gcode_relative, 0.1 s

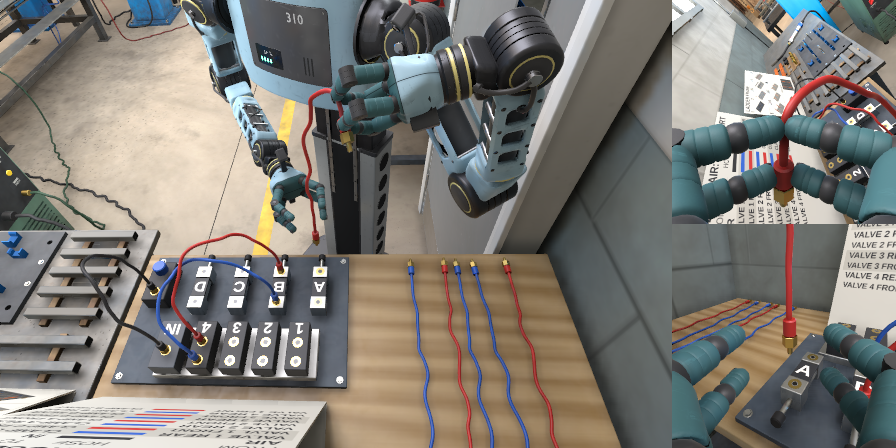R 271 119 989, 52 85 -3, 85 -52 1, 54, tips 18 -34 131, 19 35 131, -19 36 131, -19 -35 131. L 344 249 1318, 53 -80 -29, -67 -20 -71, 0, tips 19 8 108, 19 -7 107, -19 -11 107, -19 12 108. Base. Camera 670 483 1591, -52 -38 -77, -53 84 -6

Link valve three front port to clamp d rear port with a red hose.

T1 G91 G1 X6.7 Y9.0 Z4.1 A0.0 B0.0 C0.0 S46.0
T1 M100 (index) 0.0 -1.6 0.0
T1 M100 (middle) 0.0 -1.8 0.0
T1 M100 (ring) 0.0 1.6 0.0
